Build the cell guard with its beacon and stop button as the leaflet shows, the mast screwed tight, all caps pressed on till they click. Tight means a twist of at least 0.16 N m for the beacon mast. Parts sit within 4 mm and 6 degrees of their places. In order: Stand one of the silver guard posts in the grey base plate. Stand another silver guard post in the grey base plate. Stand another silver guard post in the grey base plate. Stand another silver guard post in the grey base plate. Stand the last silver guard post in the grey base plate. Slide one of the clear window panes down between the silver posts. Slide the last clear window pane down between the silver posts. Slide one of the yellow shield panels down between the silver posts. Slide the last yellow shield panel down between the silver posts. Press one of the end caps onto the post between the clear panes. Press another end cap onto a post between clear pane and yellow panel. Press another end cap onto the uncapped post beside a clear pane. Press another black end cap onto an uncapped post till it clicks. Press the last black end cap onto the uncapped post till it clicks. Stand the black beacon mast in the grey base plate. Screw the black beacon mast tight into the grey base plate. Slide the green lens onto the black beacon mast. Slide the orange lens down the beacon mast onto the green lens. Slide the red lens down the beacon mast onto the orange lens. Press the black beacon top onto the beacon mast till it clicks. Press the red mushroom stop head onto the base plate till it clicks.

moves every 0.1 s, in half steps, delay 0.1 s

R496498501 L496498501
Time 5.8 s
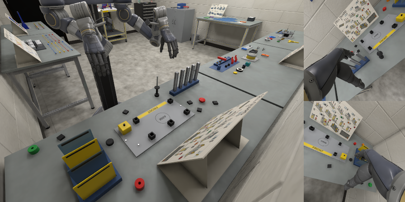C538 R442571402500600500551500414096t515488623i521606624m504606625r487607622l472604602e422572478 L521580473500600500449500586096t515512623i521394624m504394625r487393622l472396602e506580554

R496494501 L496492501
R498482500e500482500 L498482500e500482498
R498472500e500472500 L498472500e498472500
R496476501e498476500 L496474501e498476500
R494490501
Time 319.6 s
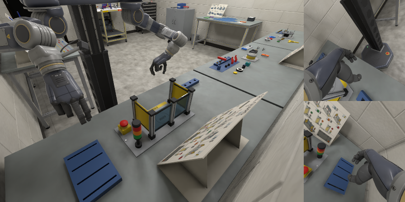C538 R445576331500600500565500424046t515517624i524577625m506577625r490540566l479539559e349535357 L510608463500600500598500518051t515486625i524421625m506421625r490460566l478461559e517562536

hold
hold
hold
hold
hold
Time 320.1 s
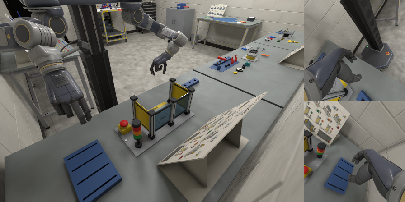C538 R445576331500600500565500424046t515516624i524577625m506577625r490540566l479539559e349535357 L510608463500600500598500518051t515486625i524421625m506421625r490460566l478461559e517562536

done
